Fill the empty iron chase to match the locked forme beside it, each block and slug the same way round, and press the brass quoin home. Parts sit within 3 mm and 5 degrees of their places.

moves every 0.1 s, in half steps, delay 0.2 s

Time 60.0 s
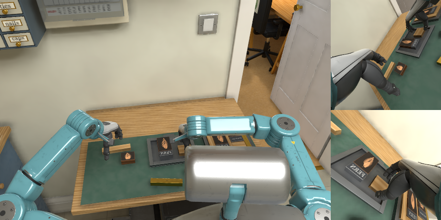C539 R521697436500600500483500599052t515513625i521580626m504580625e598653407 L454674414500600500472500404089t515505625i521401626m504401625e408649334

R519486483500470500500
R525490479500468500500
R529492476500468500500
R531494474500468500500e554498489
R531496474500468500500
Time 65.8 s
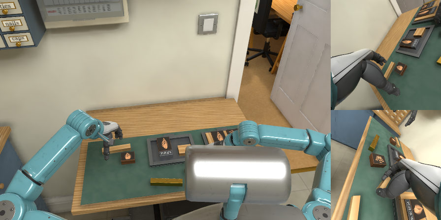C539 R546704414501600500406500535037t517520624i521561623m503583626e640663395 L454674414500600500472500404089t515505625i521401626m504401625e408649334

R500498500
R500494500t499527492
R500490500
R500486500
R500486500
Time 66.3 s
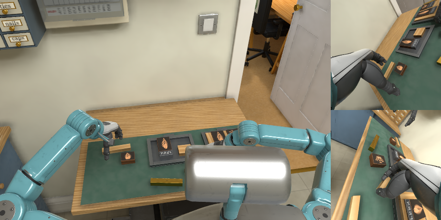C539 R546704414501600500406501535037t517520624i521561623m503583626e640663395 L454674414500600500472500404089t515505625i521401626m504401625e408649334

R500490500t498526492i499499499m502475493
hold
hold
hold
hold
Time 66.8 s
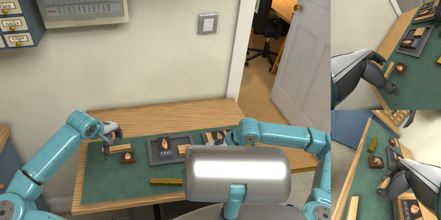C539 R546701413501600500406501535037t516520624i521561623m503583626e640662395 L454674414500600500472500404089t515505625i521401626m504401625e408649334

Ri500500501
hold
hold
R500492500
R498482500
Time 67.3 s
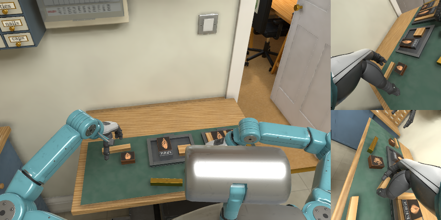C539 R546701413501600500406501535037t515520624i521561624m503583626e640662395 L454674414500600500472500404089t515505625i521401626m504401625e408649334

R496476498500498500500
R492474498500496500500
R484480499500488500500
R474488503500482500500
R464492508500478500500
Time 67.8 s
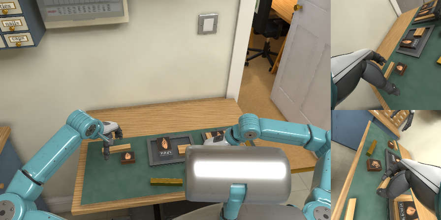C539 R545696413501600500405501532037t515520624i521561624m503583626e639660395 L454674414500600500472500404089t515505625i521401626m504401625e408649334

R454494510500478500500
R447494513500478502500
R443496513500478502500t498526493
R443498513500478500500e441496523
R445500513502478500500
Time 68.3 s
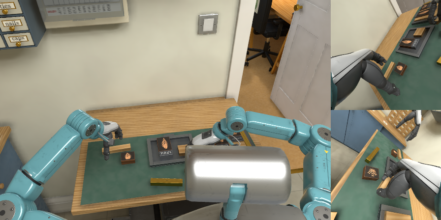C539 R534694416500600500401500513037t515520624i521561624m503583626e629660401 L454674414500600500472500404089t515505625i521401626m504401625e408649334

R447500513502480502500
R448500509500480502500
R446500507500482500500
R442502509500482500500
R442502509500482500500
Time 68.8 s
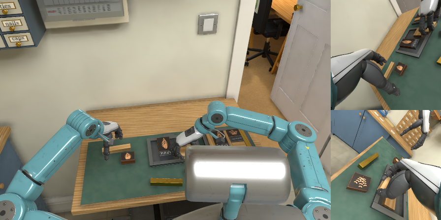C539 R519694419500600500400500493037t514520624i521561624m503583626e613660406 L454674414500600500472500404089t515505625i521401626m504401625e408649334

R446504507502482500500
R454506506502482502500
R466508508500482502500i500501500
R480512509500486500500
R488516507
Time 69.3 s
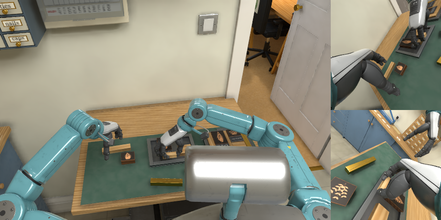C539 R505695421500600500403500477037t514520624i521561624m503583626e596662407 L454674414500600500472500404089t515505625i521401626m504401625e408649334

R496518504502498500500
R498518504
R500512502
Re500496500
hold
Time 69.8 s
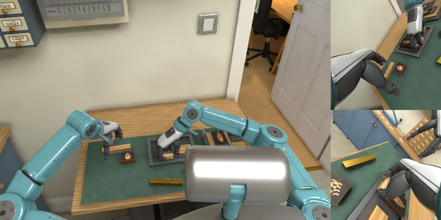C539 R503699422500600500404500472037t514520624i521562623m503583626e591664407 L454674414500600500472500404089t515505625i521401626m504401625e408649334

hold
hold
R500502502
R500502502
R500502504
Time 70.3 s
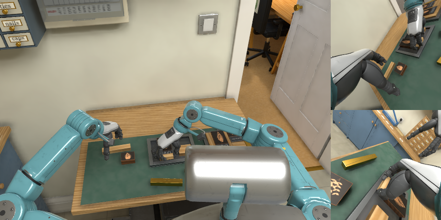C539 R503699422500600501404500472037t514520624i521562623m503583626e591664407 L454674414500600500472500404089t515505625i521401626m504401625e408649334

hold
R498502502498502500500t500527493i500502501m502475492
R498502502
R500504502
hold
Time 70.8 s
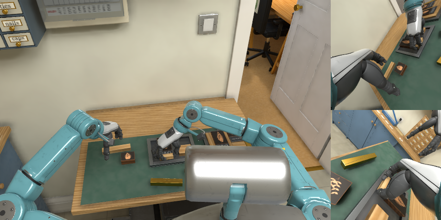C539 R503700423500600500404500473038t514520624i521562624m504583626e591664407 L454674414500600500472500404089t515505625i521401626m504401625e408649334

R502504502
hold
R500504500
R500504500
R500504500
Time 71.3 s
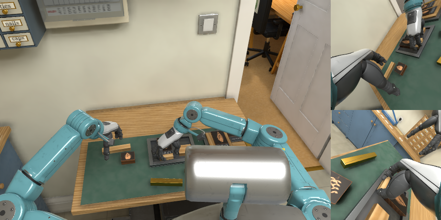C539 R503701423500600500404500473038t514520624i521563624m504584626e591665407 L454674414500600500472500404089t515505625i521401626m504401625e408649334

R500504500
R500504500
R500504500
R500504500
R500504500t501526493m500474492
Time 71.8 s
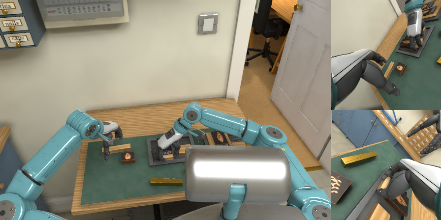C539 R503702423500600500404500473038t514520624i521563624m504584626e591665407 L454674414500600500472500404089t515505625i521401626m504401625e408649334

R500506500
R500500500
Rm502473491
hold
hold
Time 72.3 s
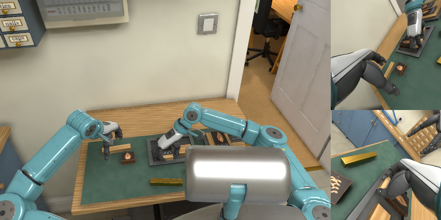C539 R503702423500600500404500473038t515520624i521563624m503583626e591665407 L454674414500600500472500404089t515505625i521401626m504401625e408649334

Rm502475492
hold
Rt500517497m501485497
Rt500503500m500497500
Rt500499500m499500500
Rt500499500i500502500m500501500
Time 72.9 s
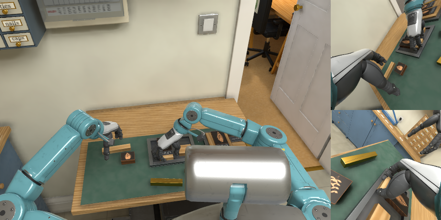C539 R503702423500600500404500473038t515520624i521563624m504583626e591665407 L454674414500600500472500404089t515505625i521401626m504401625e408649334

Rt500498500i500503500m500501500
Rt500498500i500504500m500502500
Rt500492500i500514501m501507500
Rt500488499i500526500m501511499
Rt500490500i500528500m501508499
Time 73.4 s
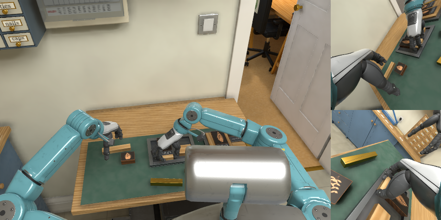C539 R503702423500600500404500473044t515517625i521565624m503586626e591665407 L454674414500600500472500404089t515505625i521401626m504401625e408649334

Rt500495500i500522498m500502499
Ri500504500m500498500
Ri500494501m500496500
Rm500495500
Ri500495501m500495500
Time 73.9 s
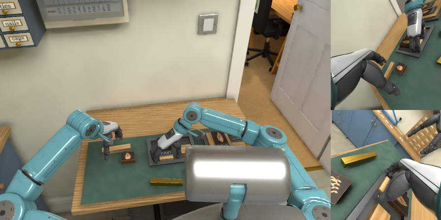C539 R503702423500600500404500473075t515505624i521596624m504594625e591665407 L454674414500600500472500404089t515505625i521401626m504401625e408649334

Ri500496500
Ri500497500
R502498500
hold
R500498500
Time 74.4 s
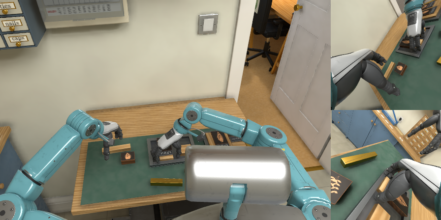C539 R503702423500600500404500473068t515505624i521588625m504588625e591665407 L454674414500600500472500404089t515505625i521401626m504401625e408649334

hold
R498498500i500501500
hold
R500496500
R500490500
R500484502
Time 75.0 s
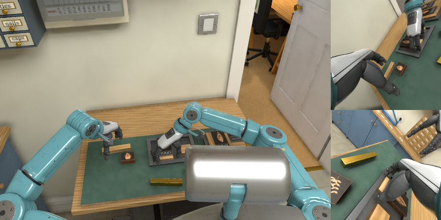C539 R503701423500600500404500473067t515505624i521588625m504588625e591665407 L454674414500600500472500404089t515505625i521401626m504401625e408649334

R500476502
R500470500
R500470498
R500476498
hold
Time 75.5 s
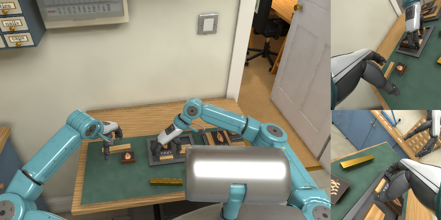C539 R503696423500600500404500473067t515506624i521588625m504588625e590663407 L454674414500600500472500404089t515505625i521401626m504401625e408649334

R500496500
hold
hold
R510498499t500498500i500502500m500502500
R524496497
R540494496
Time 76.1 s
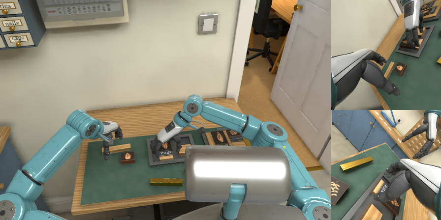C539 R503693423500600500404500473068t515505624i521588625m504588625e590661407 L454674414500600500472500404089t515505625i521401626m504401625e408649334

R550492493500498500500
R562492493e560496499
R570492490
R574492490
R572496490500498498500
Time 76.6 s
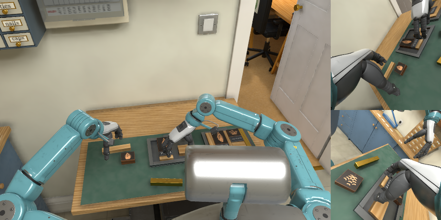C539 R516691422500600500404500472071t515504624i521590625m504590625e601661407 L454674414500600500472500404089t515505625i521401626m504401625e408649334

R572496492
R574496492500498500500
R574496492
R572496492e563500481
R570500490
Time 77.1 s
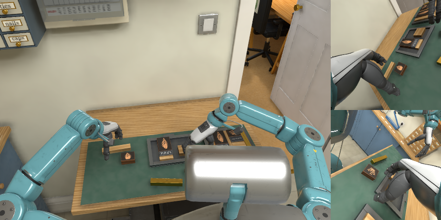C539 R536690419499600501404500471071t515504624i521590625m504590625e619663404 L454674414500600500472500404089t515505625i521401626m504401625e408649334

R572502490
R574502492
R574504492
R572506492
R572506490e552498461
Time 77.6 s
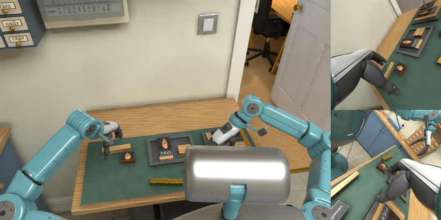C539 R555690417499600501404500471071t515504624i521590625m504590625e636664398 L454674414500600500472500404089t515505625i521401626m504401625e408649334

R572506490
R572508490
R566510491
R556510493
R542508494
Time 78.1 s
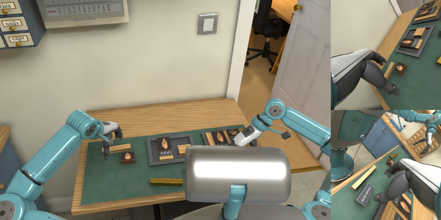C539 R574692414500600501404500471071t515504624i521590625m504590625e650665387 L454674414500600500472500404089t515505625i521401626m504401625e408649334

R530506496
R516502499
hold
hold
hold
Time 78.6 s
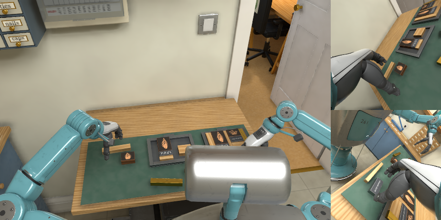C539 R583693413500600501404500471071t515504624i521590625m504590625e657666380 L454674414500600500472500404089t515505625i521401626m504401625e408649334

R500504500
R500508500
R500510500
R500510500500498500500
R500512498
R500512498
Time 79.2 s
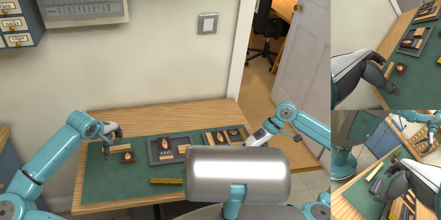C539 R582695413500600501404500471071t515504624i521590625m504590625e657666380 L454674414500600500472500404089t515505625i521401626m504401625e408649334

R502512498
R502512500
R500512500500500498500
R500512500
R500512498
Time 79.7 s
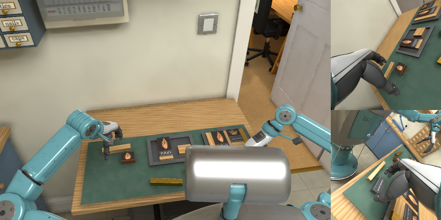C539 R583698413500600501405500470071t515504624i521590625m504590625e657667379 L454674414500600500472500404089t515505625i521401626m504401625e408649334

R500512498
R500512498
R500512500
R500512500
R502510500
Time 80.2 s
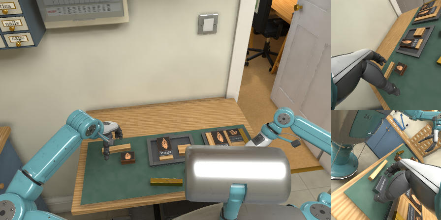C539 R583701412501600500405501470071t515504624i521590625m504590625e657668379 L454674414500600500472500404089t515505625i521401626m504401625e408649334

R502508500498498500500
R500506500
R498502500500500500500
R500500500
hold
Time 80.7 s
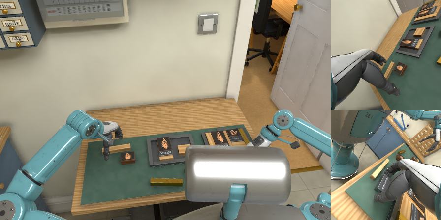C539 R583703412501600500405500469071t515504624i521590625m504590625e657669379 L454674414500600500472500404089t515505625i521401626m504401625e408649334

Rt500504500i500496500m500496500
Rt500505500i500494500m500495500
Rt500505500m500495500
Rt500504500i500495500m500495500
Rt500504500i500495500m500495500
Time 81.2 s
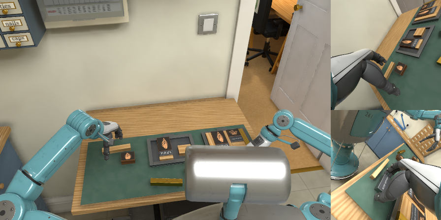C539 R583703412501600500405501470065t515507624i521586625m504587625e657669379 L454674414500600500472500404089t515505625i521401626m504401625e408649334

Rt500504500i500499500m500495500
Rt500504500i500501500m500495500
R500500500t500504500m500499500
Rt500504500
Rt500507499i500494500m500497499
